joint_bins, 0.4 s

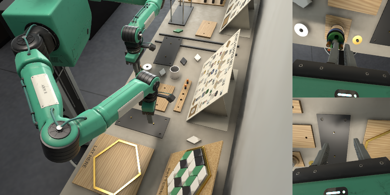R joints 84 55 -100 117 -100 78 -117, 499 -255 130, 0 0 -100, 0 -100 0, 60. L joints 71 20 -88 122 72 -96 89, 385 2 150, 0 0 -100, -21 -98 0, 15. Torso joints 772. Base. Camera 661 -842 975, -18 62 -77, 98 17 -10

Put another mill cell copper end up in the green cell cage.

128 128 128 128 128 128 128 139 134 131 135 107 136 129 104 69 128 128 128 128
